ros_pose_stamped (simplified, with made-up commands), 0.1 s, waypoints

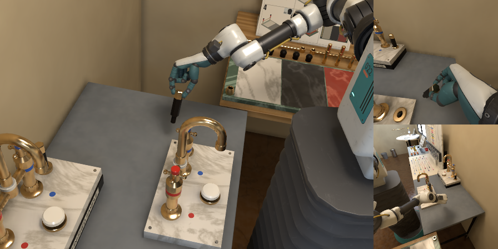R 400 -371 169, 20 44 -88, 91 -41 1, 9, tips 15 30 124, 16 64 125, 6 44 66, -10 42 59, -21 40 53. Base. Camera 454 585 938, -7 -73 -69, -100 1 8
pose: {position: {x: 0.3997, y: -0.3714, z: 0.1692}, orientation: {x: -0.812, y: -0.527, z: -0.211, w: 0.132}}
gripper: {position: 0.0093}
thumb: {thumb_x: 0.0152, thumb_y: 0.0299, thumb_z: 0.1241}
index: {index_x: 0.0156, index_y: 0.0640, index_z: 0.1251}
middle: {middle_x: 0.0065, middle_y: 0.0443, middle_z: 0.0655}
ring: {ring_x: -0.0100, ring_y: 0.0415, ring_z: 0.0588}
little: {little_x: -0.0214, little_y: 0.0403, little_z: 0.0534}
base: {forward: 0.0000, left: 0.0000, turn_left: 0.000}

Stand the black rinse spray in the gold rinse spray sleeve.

pose: {position: {x: 0.3979, y: -0.3648, z: 0.1699}, orientation: {x: -0.801, y: -0.550, z: -0.202, w: 0.128}}
gripper: {position: 0.0000}
thumb: {thumb_x: 0.0161, thumb_y: 0.0359, thumb_z: 0.1226}
index: {index_x: 0.0164, index_y: 0.0577, index_z: 0.1235}
middle: {middle_x: 0.0064, middle_y: 0.0446, middle_z: 0.0651}
ring: {ring_x: -0.0101, ring_y: 0.0416, ring_z: 0.0587}
little: {little_x: -0.0210, little_y: 0.0404, little_z: 0.0535}
